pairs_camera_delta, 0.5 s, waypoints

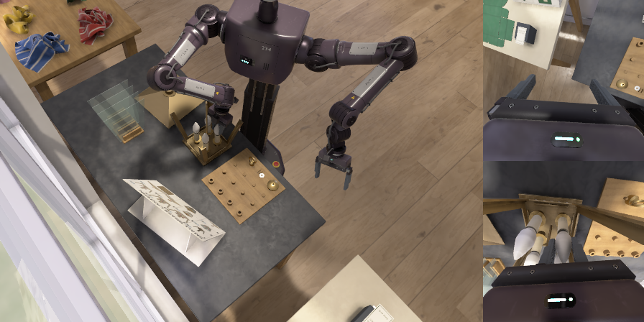R -114 -150 1875, -18 59 78, 77 58 -26, 31. L 340 73 1498, 1 83 56, -78 -34 52, 110. Base. Camera 1725, 7 -47 -88

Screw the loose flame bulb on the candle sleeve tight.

R: position x=+0 y=+0 z=+1 rotation rx=-3.0 ry=+24.0 rz=+43.9 grip=-5 | L: position x=+0 y=+0 z=+0 | base forward=+0 left=+0 turn_left=+0.0
